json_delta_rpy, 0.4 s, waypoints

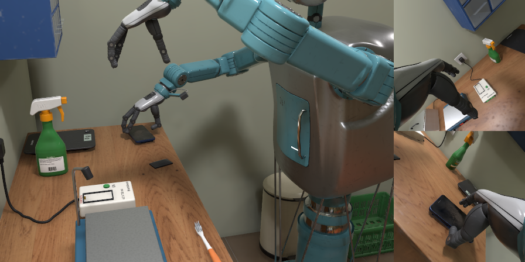R 522 -364 27, 16 3 -99, 97 19 16, 80, tips 17 12 109, 21 105 124, 4 109 126. L 570 59 357, 0 0 -100, -100 0 0, 96, tips 15 12 123, 21 -106 124, 4 -106 125. Camera 686 1003 548, -24 -90 -36, -97 25 0

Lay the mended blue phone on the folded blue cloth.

{"right": {"position": {"x": -19.0, "y": -4.5, "z": 66.4}, "rotation": {"roll": 0.0, "pitch": 0.1, "yaw": 0.0}, "thumb": {"thumb_x": -0.1, "thumb_y": -0.1, "thumb_z": 0.0}, "index": {"index_x": 0.1, "index_y": 3.2, "index_z": -1.4}, "middle": {"middle_x": 0.1, "middle_y": 0.1, "middle_z": -0.1}}, "left": {"position": {"x": 0.1, "y": 0.1, "z": 0.0}}}
